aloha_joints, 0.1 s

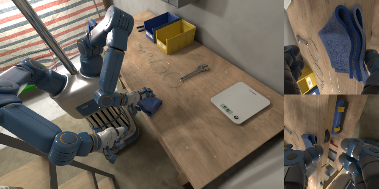R joints -7 62 19 60 4 58 98, 581 116 104, -8 64 -76, 9 -76 -65, 25, tips 0 -25 116, 15 23 117, -15 23 118. L joints 20 45 32 116 88 -91 -26, 445 289 57, 8 76 -64, -7 -64 -77, 100, tips 0 62 116, 16 -60 117, -15 -60 117. Torso joints 160. Camera 825 170 642, -58 18 -80, 47 87 -14
[0.343, 0.783, 0.558, 2.028, 1.544, -1.595, -0.452, 0.87, 0.000, 0.062, 0.116, 0.016, -0.060, 0.117, -0.015, -0.060, 0.117, -0.116, 1.089, 0.338, 1.051, 0.073, 1.007, 1.702, 0.22, 0.000, -0.025, 0.116, 0.015, 0.023, 0.117, -0.015, 0.023, 0.118, 0.160]

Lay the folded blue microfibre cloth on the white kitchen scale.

[0.383, 0.775, 0.594, 2.024, 1.559, -1.575, -0.476, 0.76, 0.000, 0.054, 0.116, 0.016, -0.051, 0.117, -0.015, -0.051, 0.117, -0.116, 1.089, 0.338, 1.051, 0.073, 1.007, 1.703, 0.22, 0.000, -0.025, 0.116, 0.015, 0.024, 0.118, -0.015, 0.023, 0.118, 0.161]
